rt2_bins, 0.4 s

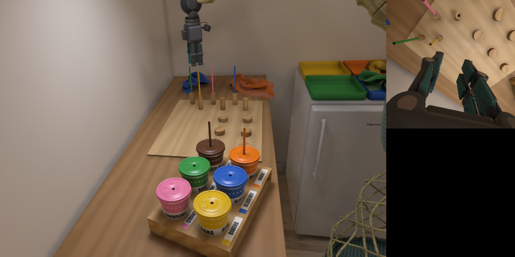R 848 -354 1076, 0 1 -100, -47 88 1, 38. Camera 555 854 1438, 23 -84 -49, -97 -22 -8

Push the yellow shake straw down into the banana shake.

0 141 93 113 128 127 128 176
